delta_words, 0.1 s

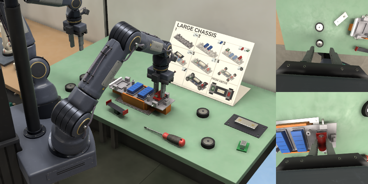R 84 1017 1559, -2 100 -2, 79 0 -62, 23. L -299 884 1771, 0 100 0, 79 0 -62, 48. Base. Camera 1101, -1 54 84, 100 1 0

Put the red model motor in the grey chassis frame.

R down 9 away 1 tipaway 0 close 23 L right 0 B500500500
